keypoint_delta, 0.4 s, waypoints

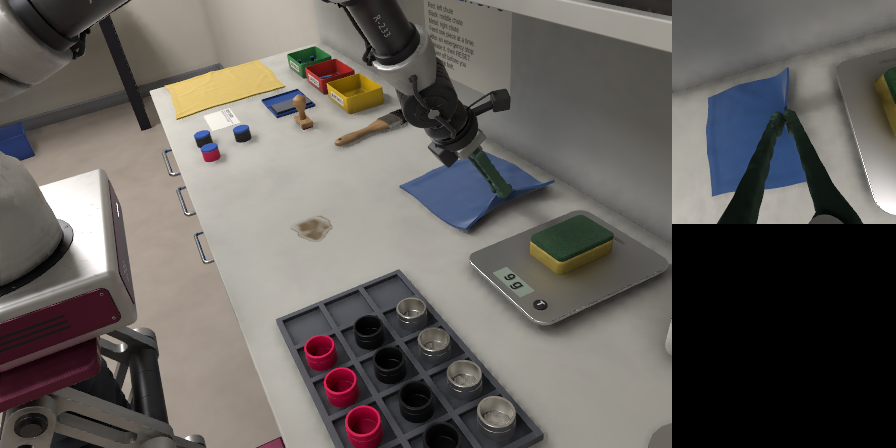R 194 497 777, 46 83 31, 40 12 -91, 0. Camera 541, -9 56 82, 99 16 0

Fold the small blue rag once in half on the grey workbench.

R476494550511499487512496487
